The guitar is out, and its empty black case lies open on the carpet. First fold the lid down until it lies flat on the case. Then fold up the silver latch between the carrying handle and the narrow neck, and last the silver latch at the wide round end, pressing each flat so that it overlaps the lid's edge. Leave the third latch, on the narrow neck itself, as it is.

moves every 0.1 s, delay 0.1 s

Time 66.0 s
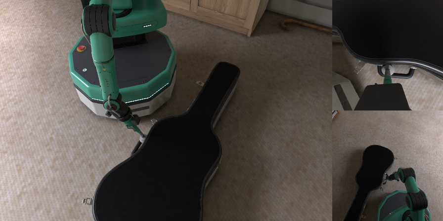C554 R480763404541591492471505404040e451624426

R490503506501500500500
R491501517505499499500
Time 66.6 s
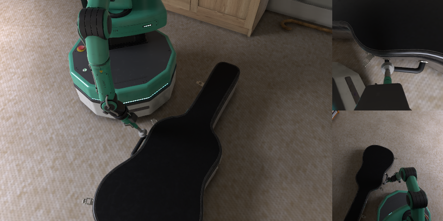C554 R477765414543590506474518405040e448625424

R505500525511497498500
R503500514507498499500
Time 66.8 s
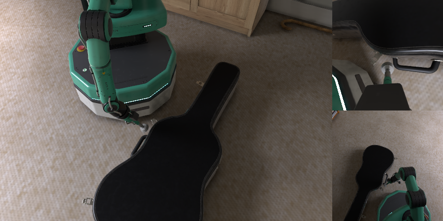C554 R479765421544588516476529407040e448627423

hold
hold
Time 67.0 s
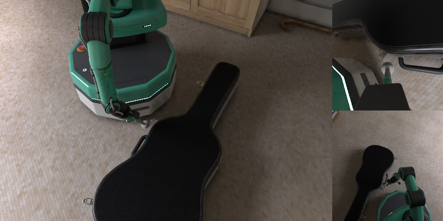C554 R479766425544587522478535409040e449628423

hold
hold
R501512499
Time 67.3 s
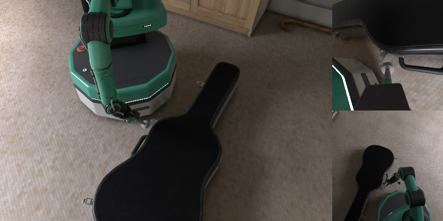C554 R479765425544587523478535409040e449628423

R503524499
R508525503
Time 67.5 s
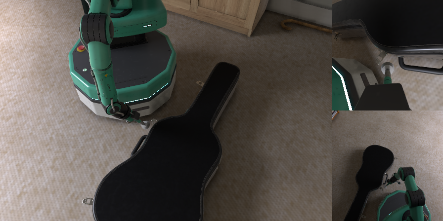C554 R480768425544587523478535409040e449630423

R512518506
R513506510
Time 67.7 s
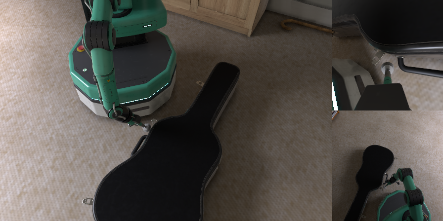C554 R481772425544587523478535409040e450636423

R511493510
R508482509
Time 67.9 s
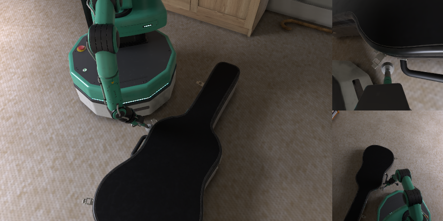C554 R484775427544587523478535409040e453638423

R505475507
R504473507500500499500
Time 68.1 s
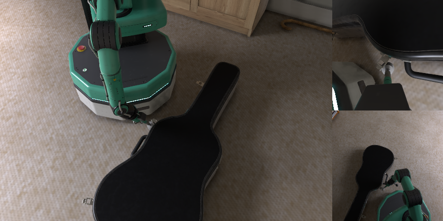C554 R486772429544587522478535409040e455634423

R504475506
R506482500
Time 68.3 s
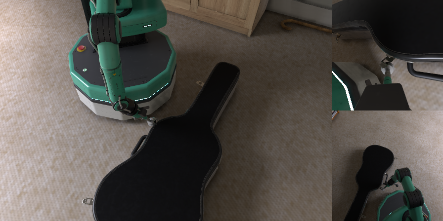C554 R487766431545587522478534409040e455628424

R509489495
R508494492
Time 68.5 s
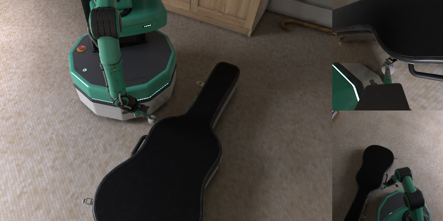C554 R488762431545587522478534409040e457624424

R507498491
R504499494
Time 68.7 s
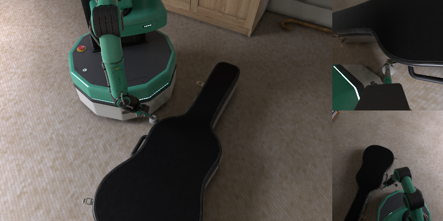C554 R490761429545587522478535409040e458623424

R500498496
R484495499499501500500
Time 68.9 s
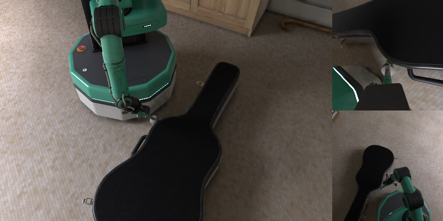C554 R491761428545587523478535409040e459623424

R468493499498502500500
R464494489496507501500
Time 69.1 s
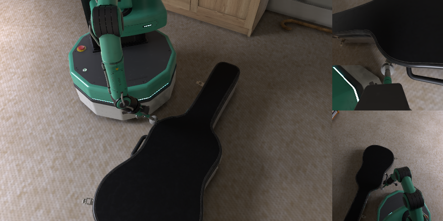C554 R488760428545587522478534409040e456622424

R466497474494512502500
R468498466492514502500
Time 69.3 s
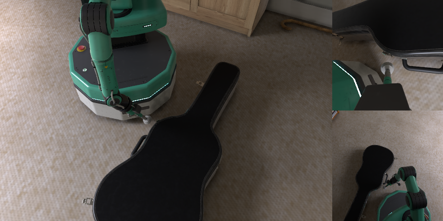C554 R480759426545587517473532409040e449620424

R469499463491515503500
R470499463491515503500
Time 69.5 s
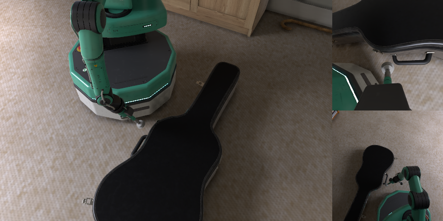C554 R473758418546589507463526411040e442619425

R469499462491515503500
R470499463491515503500
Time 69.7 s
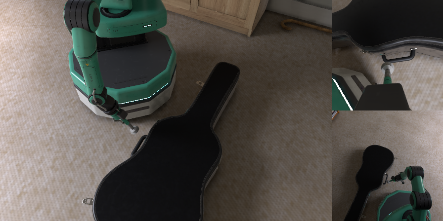C554 R466758410544590496453519414040e438619426

R470499462491515502500
R469499462491515502500
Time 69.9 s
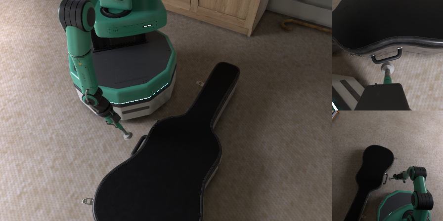C554 R459758402541590485443513419040e434619428

R469500462491516503500
R470499462490516503500
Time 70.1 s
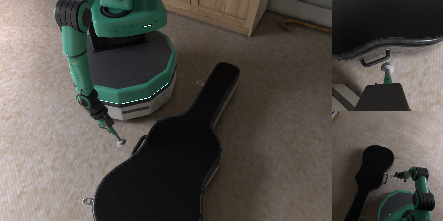C554 R453758393538589475434507426040e431620429

R470499462490515503500
R470501460491515503500
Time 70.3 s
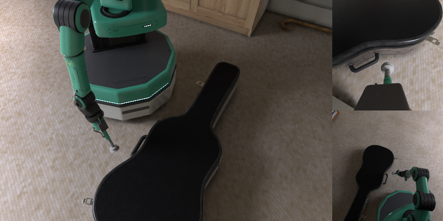C554 R446758385533587464425501434040e429622430

R471504458492514503500
R474506457493512502500
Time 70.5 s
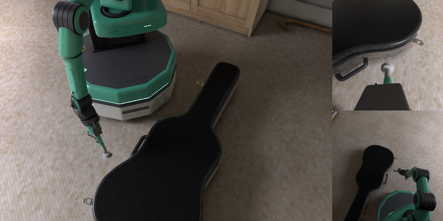C554 R439758376526585455418495443040e428624430

R476509456493511502500
R479511457494509502500
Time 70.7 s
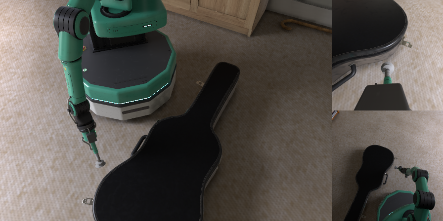C554 R434760366521583449413491451040e428629430

R482512459495508502500
R486510467496506501500
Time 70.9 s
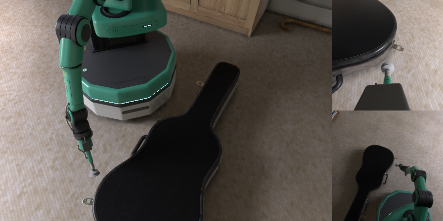C554 R429762357516581444410488457040e428635429

R490507476497504501500
R494503487
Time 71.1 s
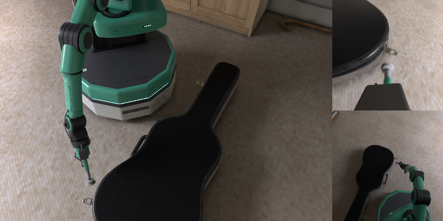C554 R426765349513580441408487462040e428642428

R499500496
hold
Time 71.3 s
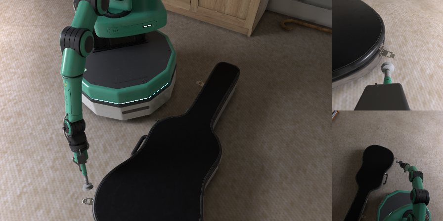C554 R424766346512579440408486464040e428644428

hold
hold
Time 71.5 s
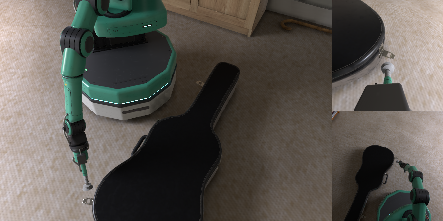C554 R424766346511579440408486464040e428644428

hold
R501500500
hold
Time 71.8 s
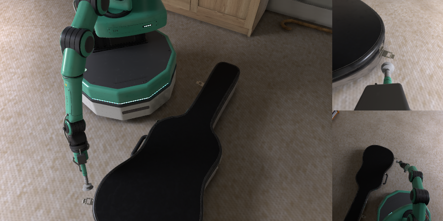C554 R424766346511579440408486464040e428644428

hold
hold
R502509499
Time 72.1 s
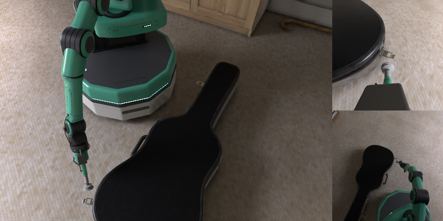C554 R425766346511579440408486464040e429645428

R505518497
R504521492
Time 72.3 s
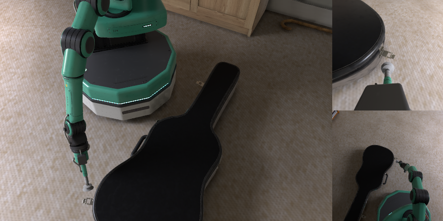C554 R425767345511579440408486464040e429646428

R500515485
R499505484
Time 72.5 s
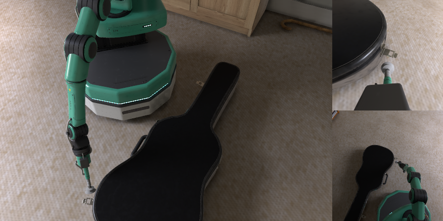C554 R426772344511579440408486464040e430652428

R498493484
R496482487
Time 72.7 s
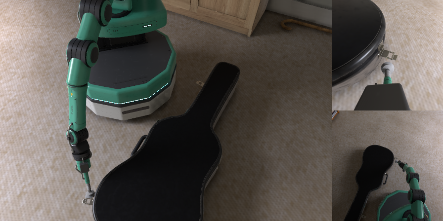C554 R426774341512579440408486464040e430656428

R495475492
R495472494
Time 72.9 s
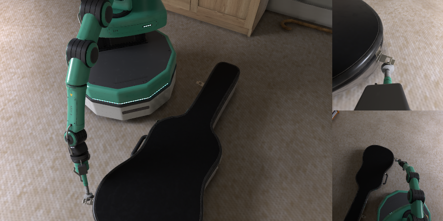C554 R425771338511579440408486464040e430654427

R497474494
R504482495
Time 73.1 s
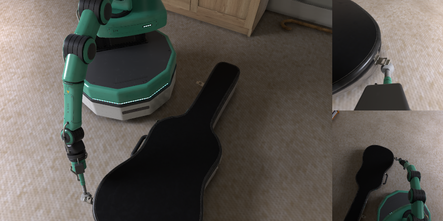C554 R424765336511579439408485464040e429649425

R510489495
R512492496
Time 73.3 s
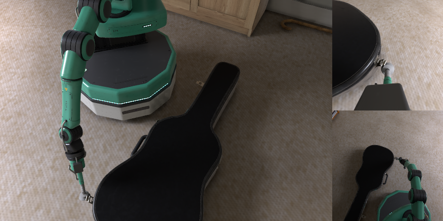C554 R425761335511579440408486464040e430645424

R510495497
R507498499
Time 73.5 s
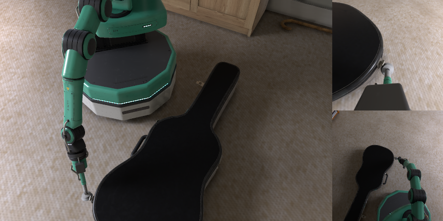C554 R427760334511579440408486464040e431644424

R503498501
R492494506
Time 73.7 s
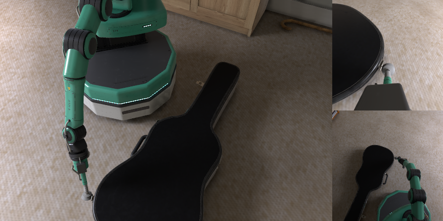C554 R428759334511579440408485464040e432643424

R482488513
R481481518
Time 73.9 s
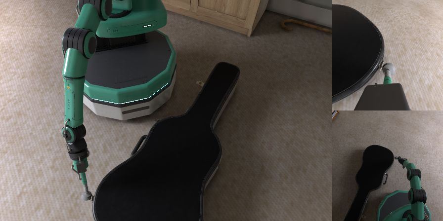C554 R427758335511579439408485464040e431642424

R483475522
R486471524
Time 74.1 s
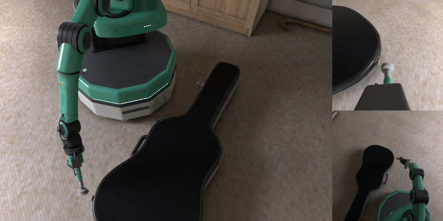C554 R423755337511579439408485464040e428636425

R488469524
R489468525
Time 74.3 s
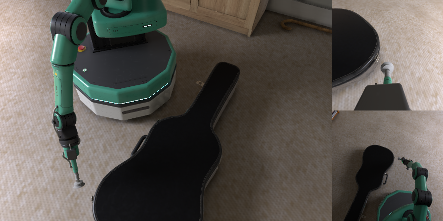C554 R419748344511579439408485464040e425628427

R490470523
R494481514
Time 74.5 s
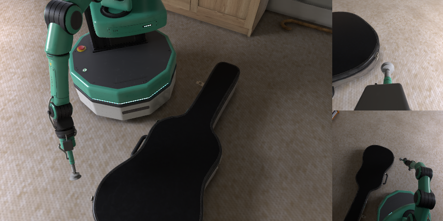C554 R417741349511579439408485464040e423619429

R499494505
hold
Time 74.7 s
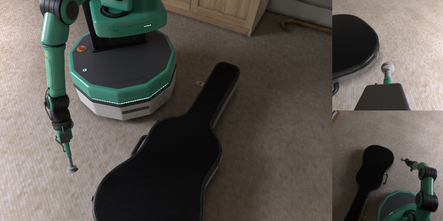C554 R415736352511579439408485464040e422614431

hold
hold
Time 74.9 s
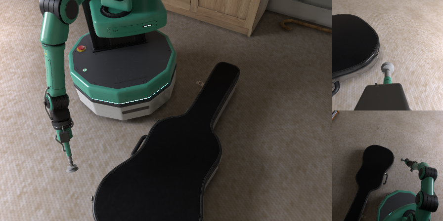C554 R415736353511579439408485464040e422614431

hold
hold
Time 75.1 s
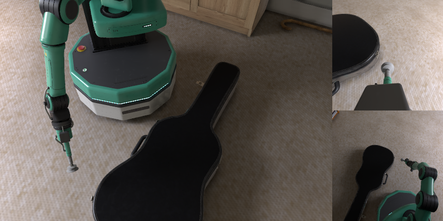C554 R415736353511579440408486464040e422614431

hold
hold
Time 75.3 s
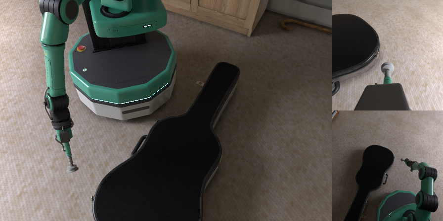C554 R415736353511579440408486464040e422614431

hold
hold
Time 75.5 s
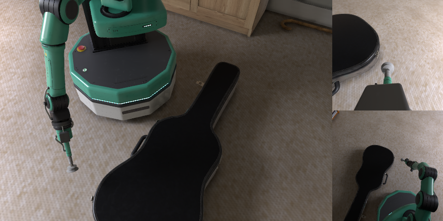C554 R415736353511579440408486464040e422614431

hold
hold
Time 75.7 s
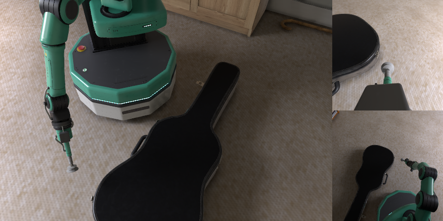C554 R415736353511579440408486464040e422614431

done
